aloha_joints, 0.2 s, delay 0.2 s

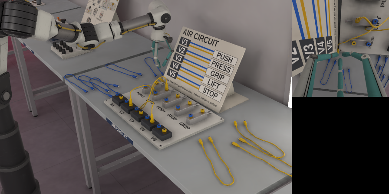R joints 60 -4 60 64 137 97 11, 699 -394 109, 11 6 -99, -52 86 0, 14, tips 0 -13 199, 11 6 198, -12 6 198. Torso joints 519. Base. Camera -916 -1140 902, 78 41 -48, 43 -90 -7
[1.044, -0.068, 1.041, 1.115, 2.386, 1.688, 0.193, 0.08, 0.000, -0.013, 0.199, 0.011, 0.006, 0.198, -0.012, 0.006, 0.198, 0.519, 0.000, 0.000, 0.000]

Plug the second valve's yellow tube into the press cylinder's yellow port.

[1.056, -0.090, 1.086, 1.092, 2.294, 1.621, 0.514, 0.11, 0.000, -0.016, 0.200, 0.015, 0.008, 0.199, -0.014, 0.008, 0.199, 0.519, 0.000, 0.000, 0.000]
